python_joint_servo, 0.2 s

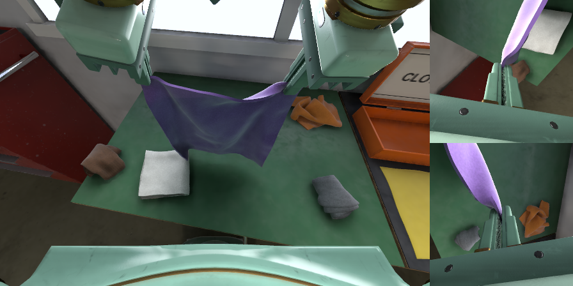R joints 126 37 -76 129 149 -126 49, 385 -124 1120, 34 0 -94, 94 -1 34, 4. L joints 137 26 -86 121 158 -132 50, 385 110 1138, 34 22 -91, -94 8 -33, 3. Torso joints 258. Base. Head 0 57. Camera 170 0 1279, 54 0 -84, 0 -100 0
right.servo_j([2.199, 0.647, -1.318, 2.256, 2.595, -2.194, 0.855])
right.gripper.move(0.004)
left.servo_j([2.399, 0.457, -1.498, 2.120, 2.750, -2.300, 0.867])
left.gripper.move(0.003)
torso.move(0.258)
base.move(0.000, 0.000, 0.000)
head.move(0.001, 0.999)

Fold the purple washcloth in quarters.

right.servo_j([2.208, 0.655, -1.313, 2.271, 2.603, -2.191, 0.859])
right.gripper.move(0.002)
left.servo_j([2.412, 0.450, -1.497, 2.126, 2.759, -2.295, 0.876])
left.gripper.move(0.002)
base.move(-0.009, -0.002, -0.012)
head.move(0.004, 0.997)
